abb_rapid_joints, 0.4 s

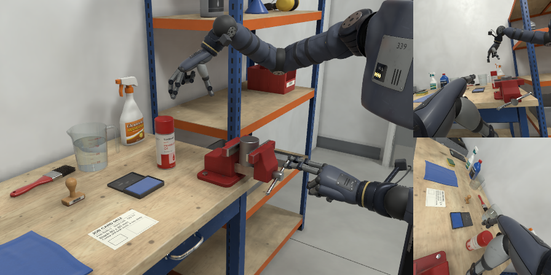R joints 44 58 -28 111 53 -86 33, 550 -330 1172, 0 0 -100, 100 0 0, 96, tips 15 -13 123, 24 106 124, 6 106 125, -10 40 66, -21 39 60. L joints 32 53 -105 126 -83 -42 144, 290 3 1006, 23 -77 -59, -73 27 -63, 96, tips 15 12 123, 21 -138 103, 4 -134 118, -9 -33 67, -20 -34 63. Torso joints 852. Camera 692 804 1458, -15 -92 -35, -99 17 -1
T_ROB_R: MoveAbsJ [44.3,57.6,-28.0,111.4,53.1,-86.1,32.9], vmax, fine, tool0;
T_ROB_R: g_MoveTo 96.0;
T_ROB_R: Set_thumb [14.6,-12.6,122.9];
T_ROB_R: Set_index [23.9,105.8,124.3];
T_ROB_R: Set_middle [6.4,106.2,125.0];
T_ROB_R: Set_ring [-10.3,40.3,66.0];
T_ROB_R: Set_little [-21.4,38.7,59.9];
T_ROB_L: MoveAbsJ [32.3,52.9,-104.5,126.4,-82.7,-41.7,143.6], vmax, fine, tool0;
T_ROB_L: g_MoveTo 96.0;
T_ROB_L: Set_thumb [15.0,12.3,123.0];
T_ROB_L: Set_index [21.2,-137.8,103.4];
T_ROB_L: Set_middle [4.3,-133.5,117.7];
T_ROB_L: Set_ring [-9.3,-32.6,67.2];
T_ROB_L: Set_little [-19.7,-33.5,62.9];
Set_torso [852.3];

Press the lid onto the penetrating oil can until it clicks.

Stop;
